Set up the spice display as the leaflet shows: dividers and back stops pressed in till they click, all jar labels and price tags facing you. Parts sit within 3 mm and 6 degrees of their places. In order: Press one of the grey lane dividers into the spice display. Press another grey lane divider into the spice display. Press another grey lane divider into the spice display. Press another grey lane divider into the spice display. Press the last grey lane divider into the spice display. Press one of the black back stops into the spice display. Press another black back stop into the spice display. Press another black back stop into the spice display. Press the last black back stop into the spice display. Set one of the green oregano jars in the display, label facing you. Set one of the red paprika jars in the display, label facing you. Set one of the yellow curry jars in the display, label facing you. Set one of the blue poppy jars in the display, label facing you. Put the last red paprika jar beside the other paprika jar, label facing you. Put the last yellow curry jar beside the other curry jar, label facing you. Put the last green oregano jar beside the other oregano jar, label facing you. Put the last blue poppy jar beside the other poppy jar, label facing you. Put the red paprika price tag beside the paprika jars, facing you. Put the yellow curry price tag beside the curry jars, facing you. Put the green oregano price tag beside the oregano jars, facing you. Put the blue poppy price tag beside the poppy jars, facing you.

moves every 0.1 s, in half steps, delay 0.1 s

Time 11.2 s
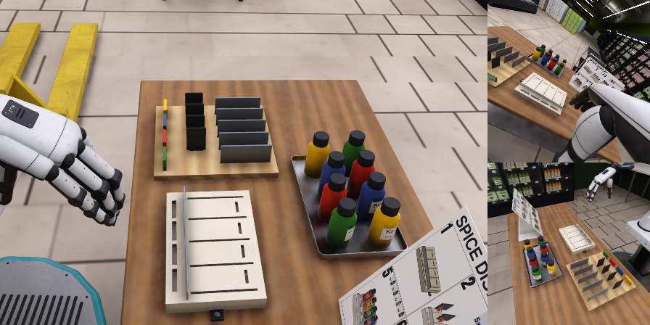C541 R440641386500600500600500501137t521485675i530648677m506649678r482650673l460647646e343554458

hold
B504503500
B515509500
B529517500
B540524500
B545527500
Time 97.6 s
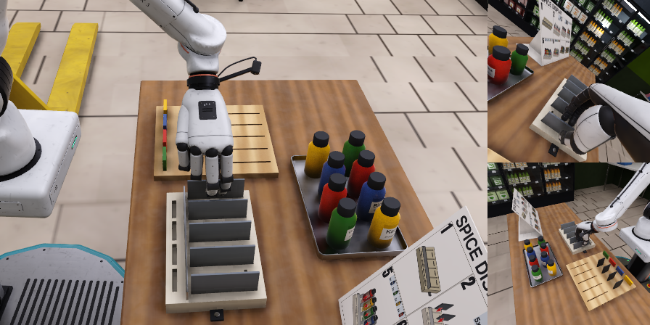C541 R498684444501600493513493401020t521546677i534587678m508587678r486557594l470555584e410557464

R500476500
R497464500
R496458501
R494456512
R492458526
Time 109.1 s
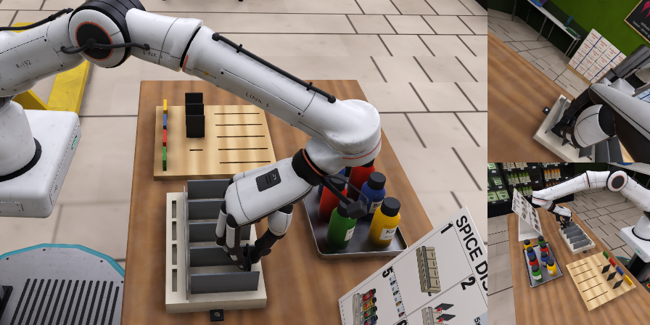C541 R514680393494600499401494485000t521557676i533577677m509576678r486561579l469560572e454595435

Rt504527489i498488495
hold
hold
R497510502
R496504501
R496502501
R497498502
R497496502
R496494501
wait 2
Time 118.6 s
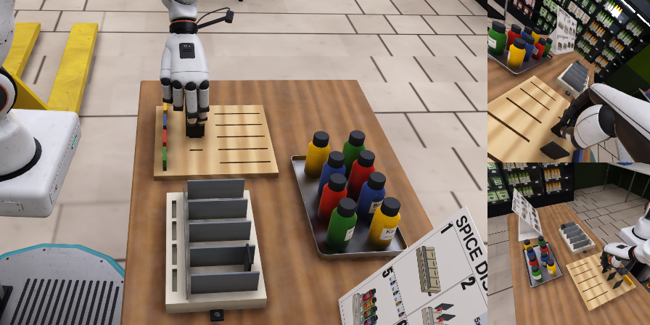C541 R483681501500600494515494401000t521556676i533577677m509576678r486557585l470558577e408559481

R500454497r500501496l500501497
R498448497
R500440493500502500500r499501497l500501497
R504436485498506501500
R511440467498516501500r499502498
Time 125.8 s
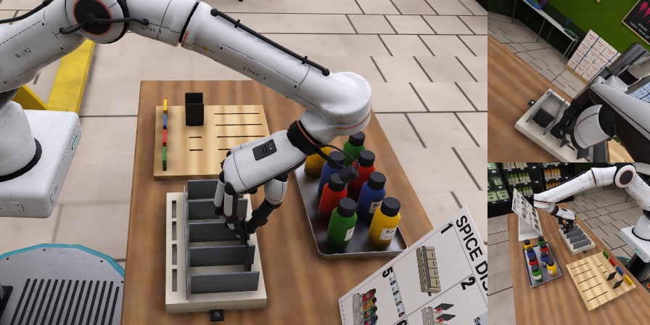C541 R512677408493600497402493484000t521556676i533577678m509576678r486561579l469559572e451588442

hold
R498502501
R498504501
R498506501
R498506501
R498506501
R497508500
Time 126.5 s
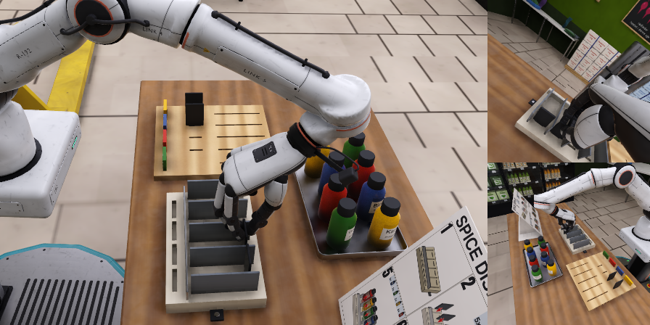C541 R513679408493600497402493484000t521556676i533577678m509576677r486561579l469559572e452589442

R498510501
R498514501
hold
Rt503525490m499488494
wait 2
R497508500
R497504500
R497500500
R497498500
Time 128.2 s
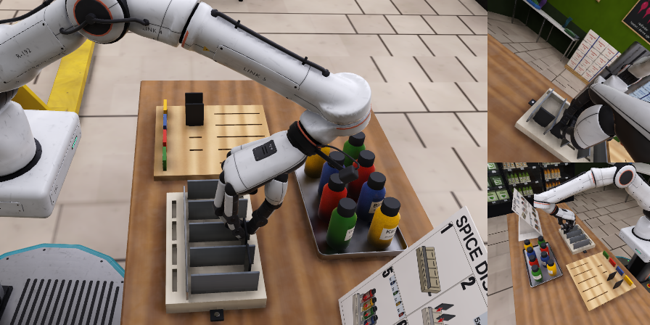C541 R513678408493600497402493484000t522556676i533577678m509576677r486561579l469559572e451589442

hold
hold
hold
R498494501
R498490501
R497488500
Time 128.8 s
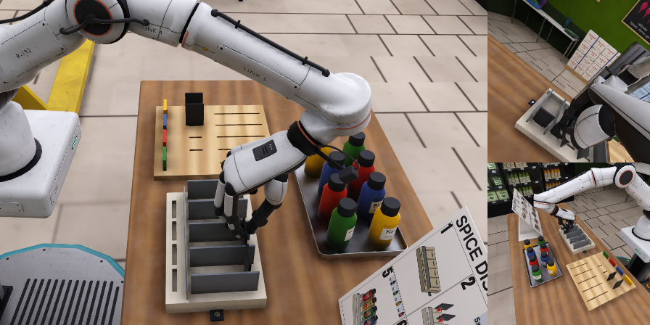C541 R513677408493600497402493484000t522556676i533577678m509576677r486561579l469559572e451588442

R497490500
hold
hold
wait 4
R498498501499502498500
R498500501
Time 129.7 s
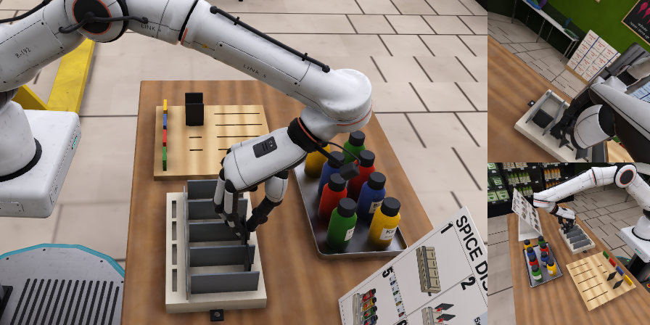C541 R512676408493600497402493484000t522556676i533577678m509576677r486561579l469559572e451588442

R497502500
R499502498
R499502498
R497504500
R497504500
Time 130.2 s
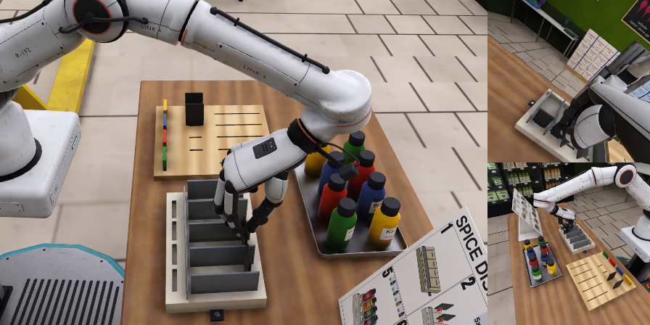C541 R513677408494600497401493484000t522556676i533577678m509576677r486561579l469559572e451588442

R498502501
hold
hold
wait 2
R497500500
R497502500
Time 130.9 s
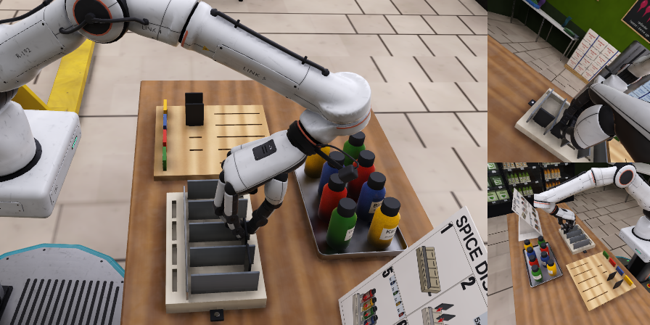C541 R513678408494600496401493484000t522556676i533577678m509576677r486561579l469559572e451588442

R498504501
R498506501
R498508501
R497510500
R497514500
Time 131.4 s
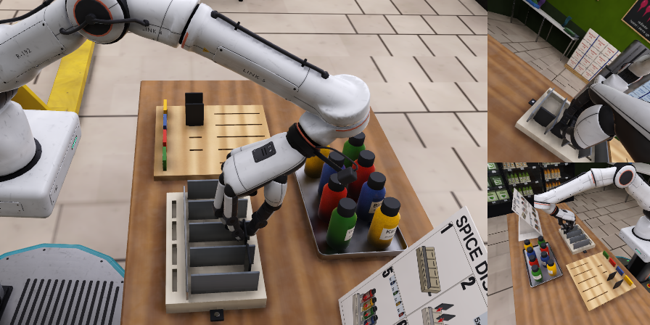C541 R513679408494600496401494485000t522556675i533577678m509576677r486561579l469559572e452589442

R497516500
R497520500
R497522500
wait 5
R497516500
R497510500
R498506501
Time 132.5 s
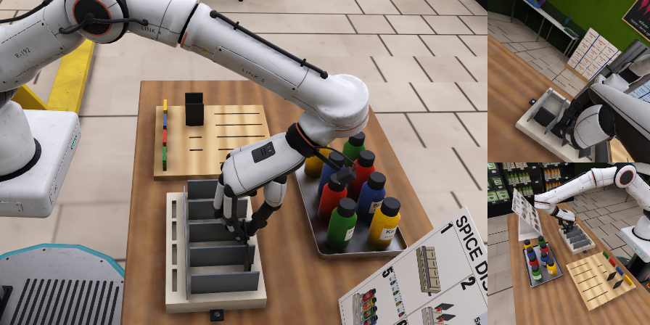C541 R513679408494600496401494485000t522556675i533577678m509576677r486561579l469559572e452589442

R498502501
R497498500
R497496500
R497494500
hold
R498494501
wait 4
Rt501513496i499494498m499493497
Rt500499500i500499500m500499500
Ri500501500m500501500
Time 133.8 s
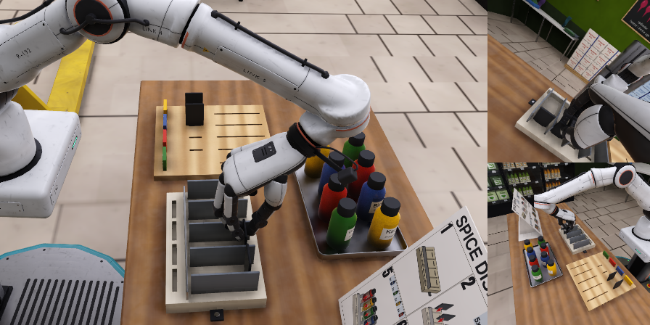C541 R513679408494600497401493485000t522556676i533578678m509576678r486561579l469559572e451589442

Rt500499500i500502500m500502500
Rt500499499i500502499m500502499
Rt500498499i500502499m500502499
Rt500492500i500507500m500508500r500497504l500498504
Rr500496505
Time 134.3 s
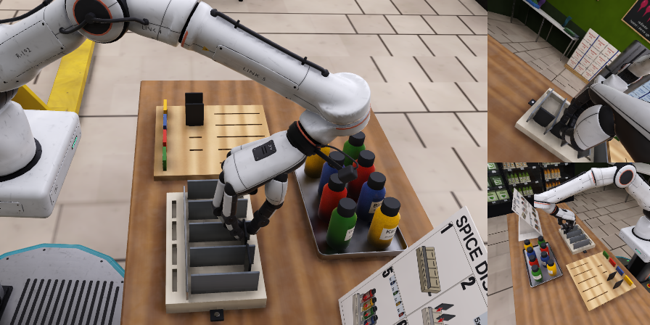C541 R513678408494600496401493484007t522553675i533581677m509580677r486561580l469559572e451588442

Rr500497510l501498508
Rm500502500l501499506
Rt499500501r500499505
Rr500500503l500500502
Rr500500503l500500503
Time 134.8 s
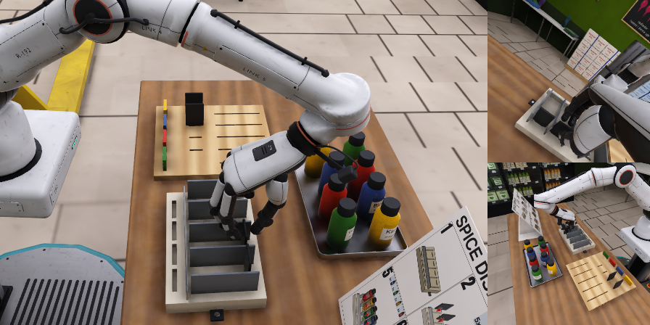C541 R513678408494600497401493484020t521546677i533587678m509587678r486557591l470556581e451588442

Rr500500503
hold
R497492500l501499501
R497482500
R497470500t500499500
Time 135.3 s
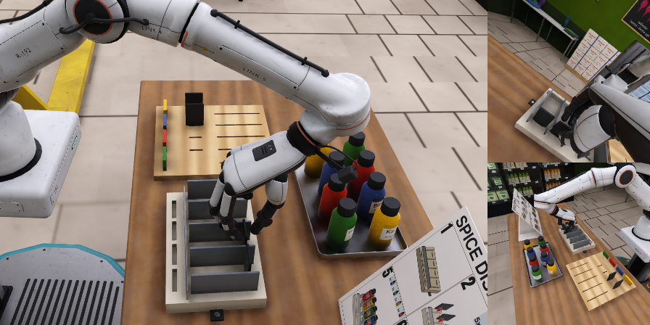C541 R513677408494600497401493484020t521546677i533587678m509587678r486557594l470555585e451588442

R497462500
R494460512500496500500
R488464531500486500500
R484474552500478503500
R480486567500474503500
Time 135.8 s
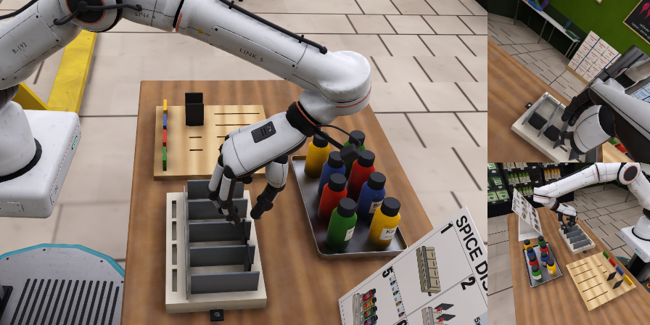C541 R511668413494600497403494478021t521545677i533587678m509587678r486557594l470555585e446581447

R477496577500470500500
R475498581500466500500
R473496582501464502500
R474496583501466502500
R474498583501466502500
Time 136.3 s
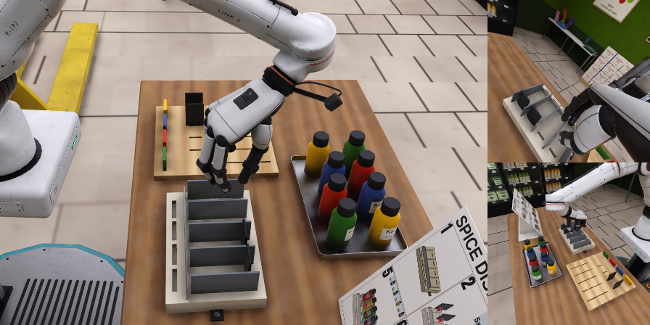C541 R505667434495600495414493449021t521545677i533587678m509587678r486557594l470555585e435570459

R473498585501464502500
R473498585501464502500
R473498585503464500500
R473498582503464500500
R473498582501464502500
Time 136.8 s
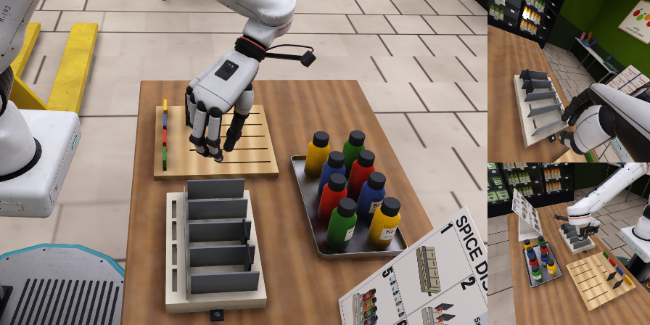C541 R498667459497600494440493421021t521545677i533587678m509587678r486557594l470555585e424564469

R473498582501466502500
R473498585503466500500
R472500583503464500500
R470500581503464500500
R472498583503464500500
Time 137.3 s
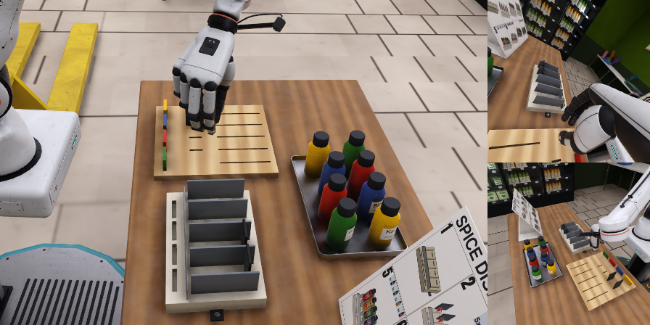C541 R492667480498600493466493406021t521545677i533587678m509587678r486557594l470555585e415560476

R473496582503466500500
R472498580504466502500
R474498573504468502500
R478500568503470500500
R480506564503470500500
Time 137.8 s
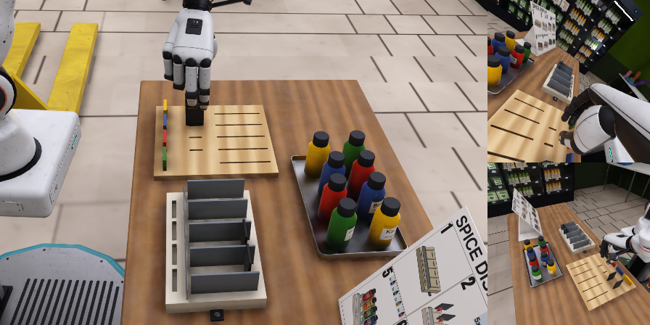C541 R485667502500600493498493400021t521545677i533587678m509587678r486557594l470555585e409559481

R483518555503476500500
R488530538503484500500
R493540520503490500500
R498544507
R499540498
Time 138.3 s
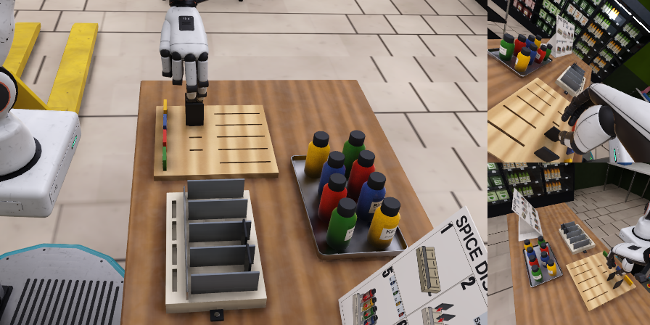C541 R482675513500600494515494401021t521545677i533587678m509587678r486557594l470555585e409561486

R499534496
R498526497
R499520498
R499512498
hold
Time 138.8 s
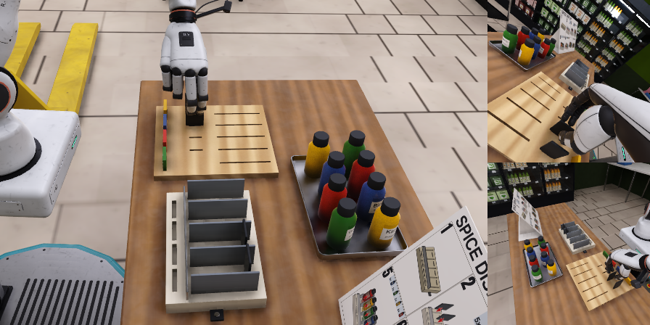C541 R482683513500600494515494401021t521545677i533587678m509587678r486557594l470555585e411563488

hold
hold
hold
R500500497
hold
R499498496
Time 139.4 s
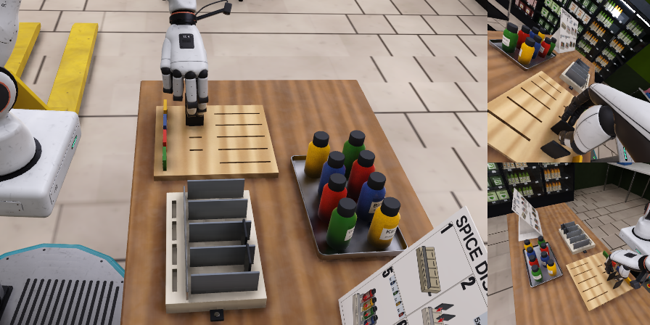C541 R482684513500600495515495401021t521545677i533587678m509587678r486557594l470555585e411563488

hold
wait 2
Rt500506500i500495500m500495500
hold
Rt500506500i500495500m500495500
Rt500505500i500495500m500495500
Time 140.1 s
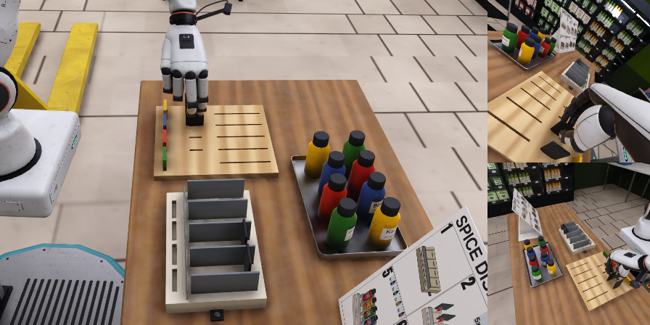C541 R482683513500600495515495401011t521550677i533582678m509583678r486557594l470555585e411563488

Rt500505500i500495500m500495500
Rt500505500i500495500m500495500
Ri500494500m500495500
Rt501506498i500497499m500498499
Rt502516494i498493497m499494496r500501497l500501497
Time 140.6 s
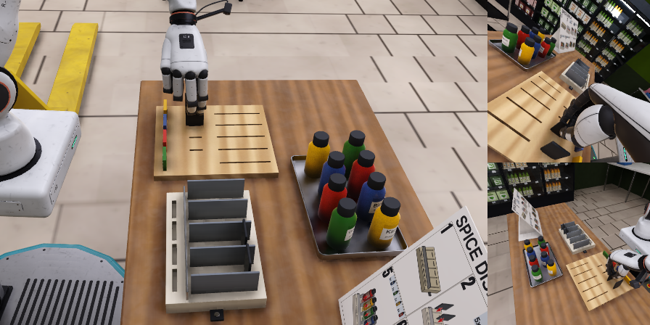C541 R482683513500600495515495401002t521554678i534577679m509577678r486557594l470555585e411563488

Rt503527489i497490495m499490494r500500496l501500496
Rt503528489i497487495m499488494r500500496l501500496
Ri497486494r500500496l501501496
Rr500500496l501501496
Rr500501496
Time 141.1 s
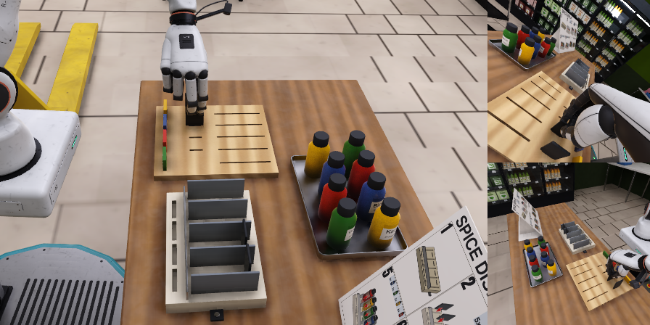C541 R482684513500600495515495401000t521556676i534577678m509577677r486557588l471556579e411563488

Rr500501496l500500497
Rr500501496l500500497
hold
Rr499501497l500501498
hold
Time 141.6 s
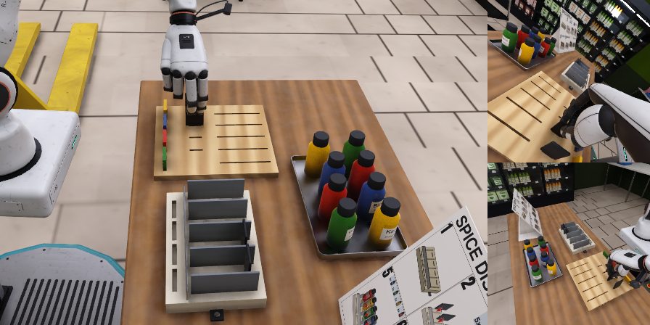C541 R482684513500600495515495401000t521556676i534577678m509577677r486558582l470557574e411563488

R499494498
R499486498r500502498l500501499
R499474498
R499464498
R499456498
R499450498
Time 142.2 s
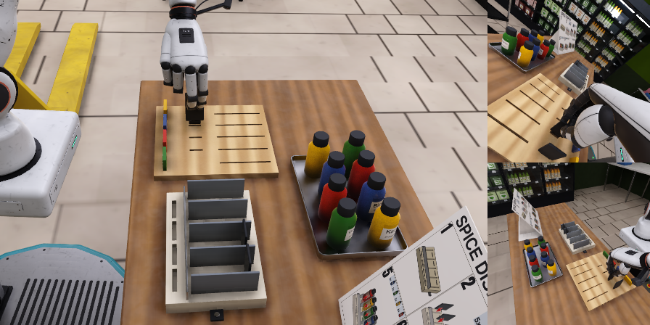C541 R482677513501600495515495401000t521556676i534577678m510577677r486560580l469559573e409561486

R501440494500502500500
R505432486498506501500
R509436468498516501500
R514452448500526500500
R519468434500532500500
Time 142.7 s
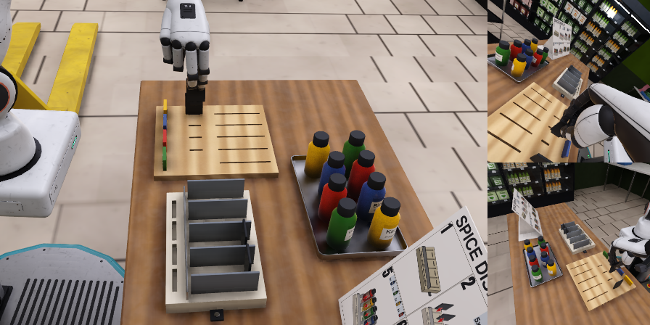C541 R483661509500600495507495400000t521556676i534577678m510577677r486560580l469559573e406558480

R523486426498536501500
R524498428498536501500
R524502425497536500500
R523500426499536498500
R520500426500536500500
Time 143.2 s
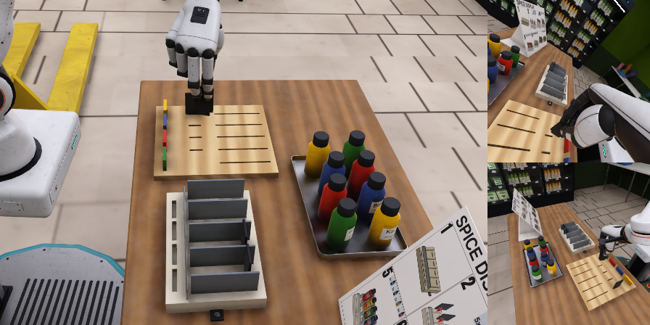C541 R490659490498600495474495404000t521556676i534577678m510577677r486560580l469559573e413559476

R523498426498534501500
R521498427497534500500
R521498427497534500500
R521498427500536500500
R521498427500534500500
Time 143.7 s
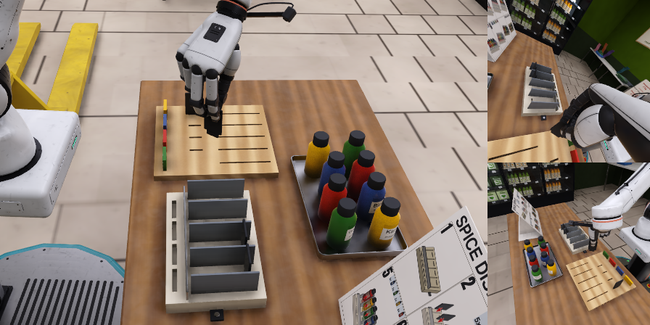C541 R496659470496600496444495417000t521556676i534577678m510577677r486560580l469559573e422562471

R519498429499534498500
R521498427497536500500
R521500427498536501500
R521500427500534500500
R521500427499534498500
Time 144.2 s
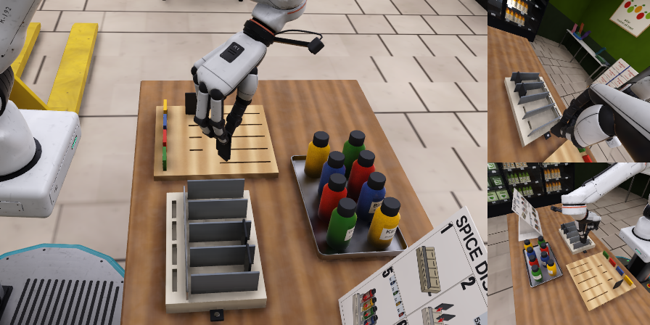C541 R502659451494600498419494441000t521556676i534577678m510577677r486560580l469559573e432568463

R521500430499534498500
R521500430499534498500
R519498431499532498500
R517498435500530500500
R516504444500526500500
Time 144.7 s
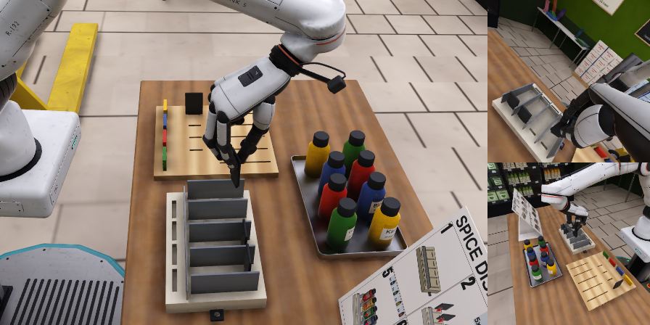C541 R508659432494600499405494470000t521556676i534577678m510577677r486560580l469559573e442576453

R515514449499524498500
R510528466499518498500
R504540482
R499546496
R497540502
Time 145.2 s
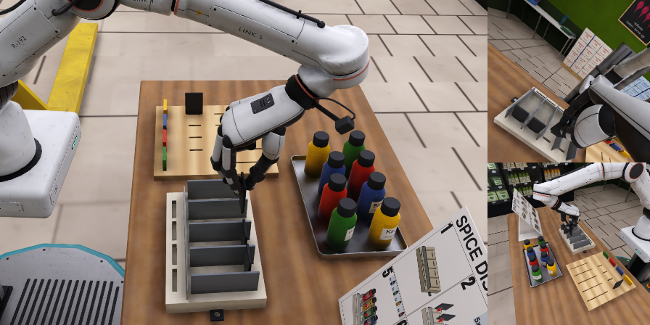C541 R511666423494600500401494486000t521556676i534577678m510577677r486560580l469559573e447582448

R497536502
R498528501
R498522501
R498516501
R498510501
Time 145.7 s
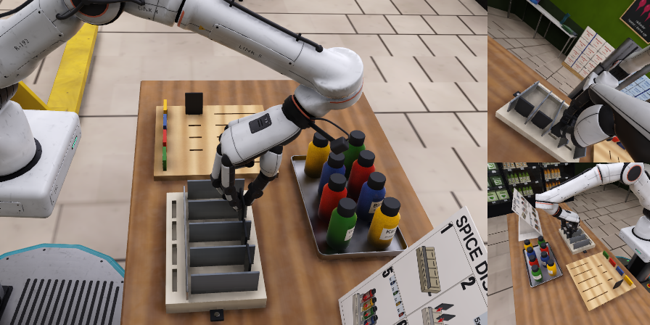C541 R511675423494600500401494485000t521556676i534577678m510577677r486560580l469559573e449584448

hold
hold
hold
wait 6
R496502501500504500500
R496506501500506500500
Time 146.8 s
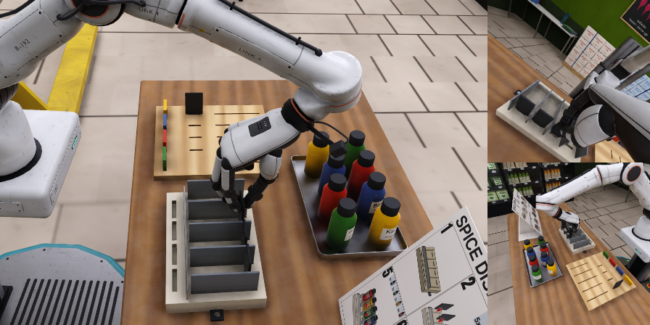C541 R511676423494600500401494486000t521556676i534577678m510577677r486560580l469559573e449584448

R497506500
R500504500
R498502501
R498502501
R497502500
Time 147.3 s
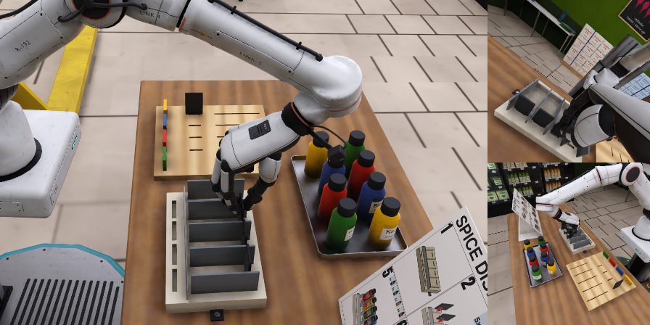C541 R511678423494600500401494488000t521556676i534577678m510577677r486560580l469559573e449585448

R497504500
R497504500
R500502500
hold
R497500500
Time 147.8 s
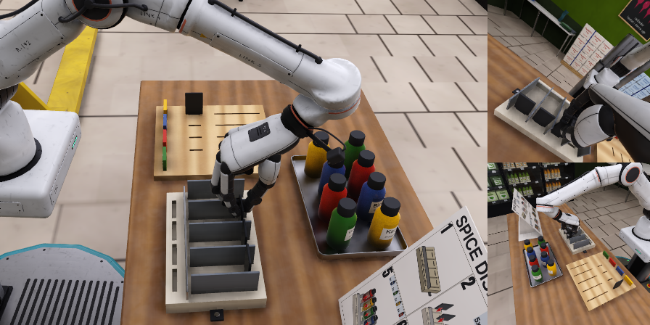C541 R511679423494600500401494488000t521556676i534577678m510577677r486560580l469559573e450585447

hold
hold
hold
R498500501
R497502500
R497504500t503526490i497487495m498487494r499501499l500501499
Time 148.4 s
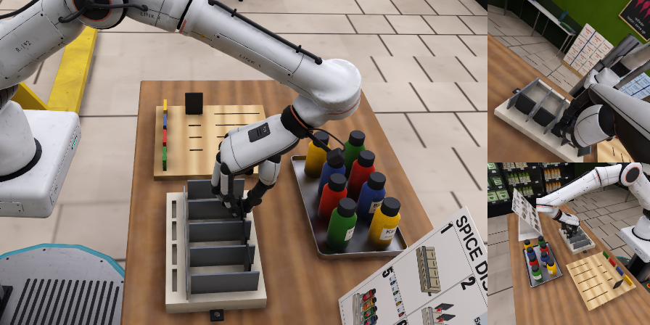C541 R511679423494600500401494488000t521556676i534577678m510577677r486560580l469559573e450585447

R499506498
R497508500
R497510500
R498512501
R498516501
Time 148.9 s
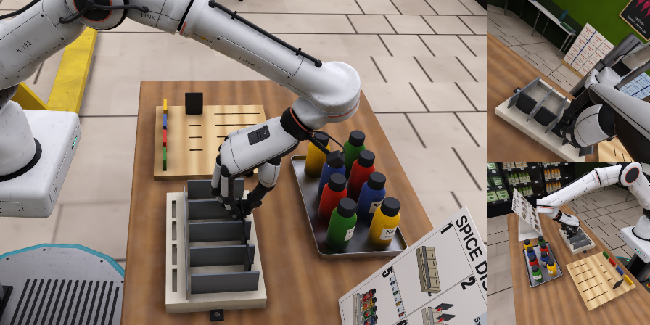C541 R511680423495600500401495488000t521556676i533577678m508576677r485561579l469560572e450585447

R496518501
R496520501
hold
hold
R497520502501500502500
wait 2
R496514501
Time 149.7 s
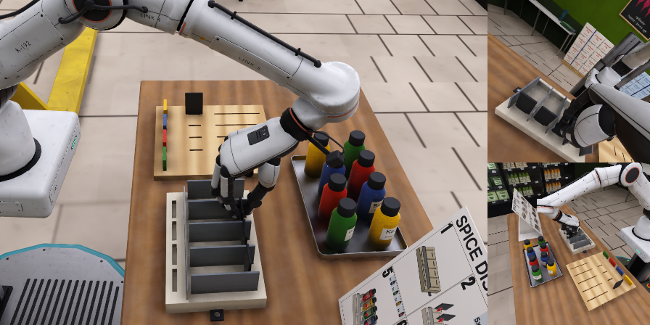C541 R511680423495600500401495488000t521556676i533577678m508576677r485561579l469560572e450585447

R497510500
R497504500
R496500501
R496498501
R497496500t503527489m500488494r500501500
R497494500
hold
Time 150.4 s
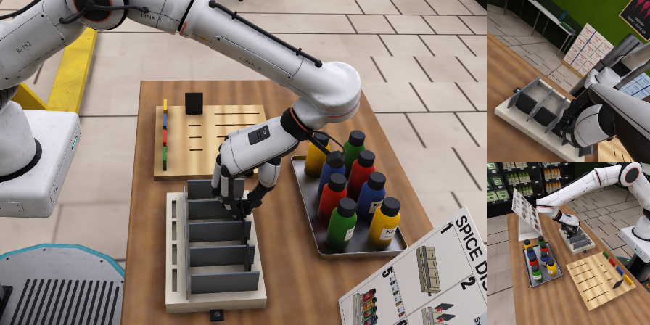C541 R511680423494600500401494488000t521556676i533577678m509576678r486561579l469560572e450585447

R496494501
hold
hold
R497494500
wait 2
Rt501514495i499494498m499494497
Rt500501500i500500501m500499500
Rt500499500i500501500m500501500
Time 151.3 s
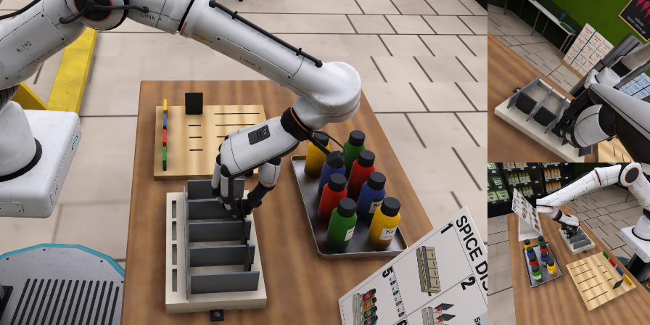C541 R511680423494600500401494488001t521555677i534577678m510577678r486561579l469560572e450585447

Rt500499500i500502500m500502500
Rt500499499i500503499m500502499
Rt500499499m500503499
Rt500492499i500508500m500508500r500498505l501498505
Rt500492500m500508501l500498504
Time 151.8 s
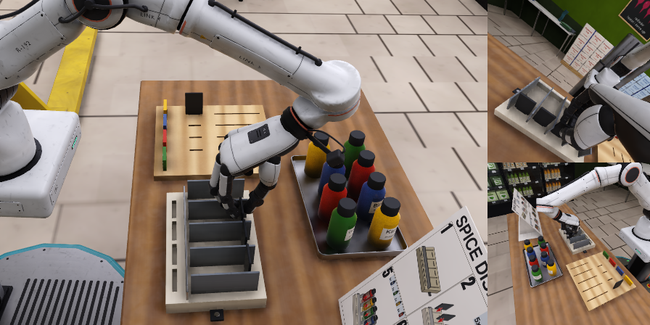C541 R511679423494600500401494488014t521549676i534584678m510583677r486560582l469558574e450585447

Rt500495500r500497510l501497508
Rm499502500r500499506l500499505
Rr500500505l500500504
Rr500500503l501500502
Rr500500503l501500502
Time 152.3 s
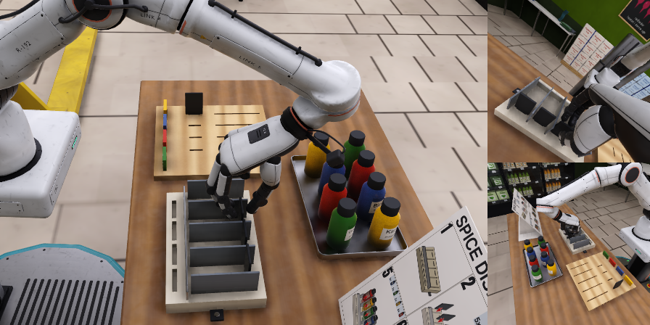C541 R511680423494600500401494488020t521546676i534587678m509587678r486558590l469557581e450585447

Rl501500502
Rr500499502l500500502
R498492501l500499502
R498482501
R497472500l501499501
R497464500
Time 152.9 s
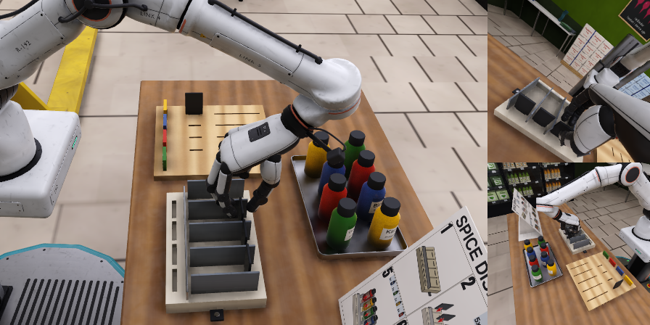C541 R511677423494600500401494488020t521546676i534587678m509587678r486557593l469556584e449584447

R496458505500498500500
R494458519500492500500
R488466538500484500500
R482478553500476500500
R479490565498472501500
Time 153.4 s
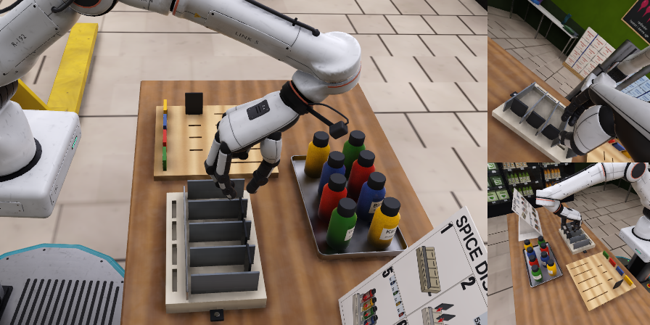C541 R509668429495600500402495479020t521546676i534587678m509587678r486557593l470555585e444578452

R476496575498468501500
R474498579500466500500
R474498576500466500500
R474498576501466502500
R477498577501466502500
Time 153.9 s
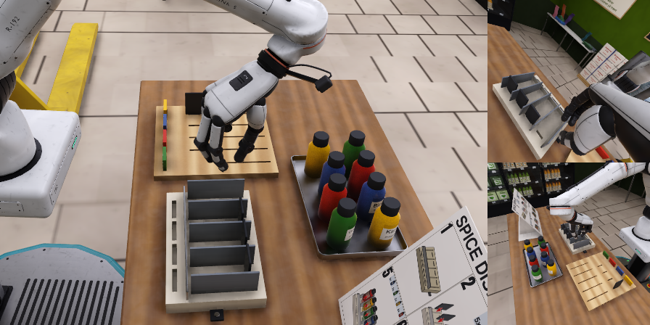C541 R503667449496600497414495450020t521546676i534587678m509587678r486557593l470555585e434570464

R475498578501466502500
R475498578500466500500
R474498579500464500500
R474498576501466502500
R474498576503466500500
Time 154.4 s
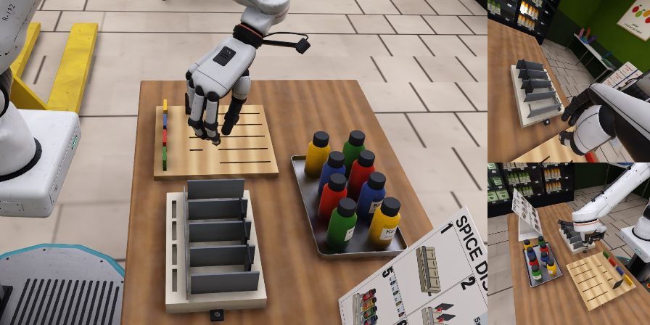C541 R497667470496600495435494424020t521546676i534587678m509587678r486557593l470555585e426565473

R472498577503466500500
R474496576500466500500
R475498578500464500500
R475498578503466500500
R474498576503466500500
